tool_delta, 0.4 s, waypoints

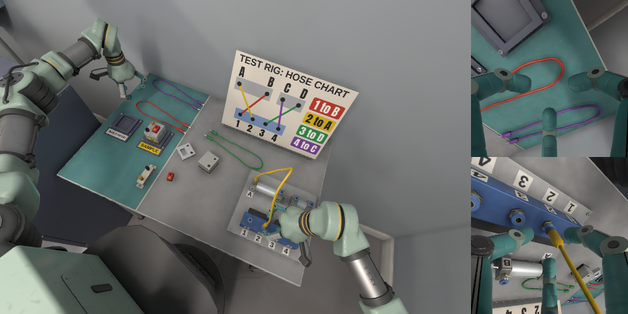R 173 664 118, -35 93 12, -87 -37 32, 41, tips 0 -29 146, 24 14 147, -26 15 146. L -363 675 634, 1 100 0, -88 1 47, 44, tips 0 30 132, 26 -15 132, -26 -15 132. Base. Camera 765, 8 88 47, 100 -9 0

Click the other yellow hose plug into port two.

R499510514499500499489t500503500i496498499m504498499 L500500500500500500499t500500500i500500500m500500500 B500500500
